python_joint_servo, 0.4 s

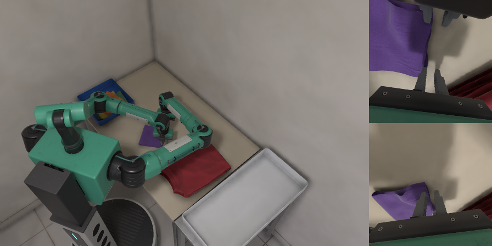R joints 77 33 -91 87 -89 94 43, 578 -180 40, -29 -5 -96, 19 -98 0, 18. L joints 75 -10 -95 78 -104 85 -78, 473 -211 29, 0 0 -100, 21 -98 0, 18. Torso joints 640. Base. Camera -449 -680 1543, 58 21 -79, 34 -94 0
right.servo_j([1.341, 0.584, -1.588, 1.520, -1.552, 1.634, 0.755])
right.gripper.move(0.018)
left.servo_j([1.310, -0.179, -1.658, 1.363, -1.822, 1.476, -1.366])
left.gripper.move(0.018)
torso.move(0.640)
base.move(0.000, 0.000, 0.000)

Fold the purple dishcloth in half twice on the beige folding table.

right.servo_j([1.360, 0.597, -1.581, 1.532, -1.542, 1.657, 0.756])
right.gripper.move(0.023)
left.servo_j([1.328, -0.196, -1.643, 1.350, -1.805, 1.493, -1.368])
left.gripper.move(0.023)
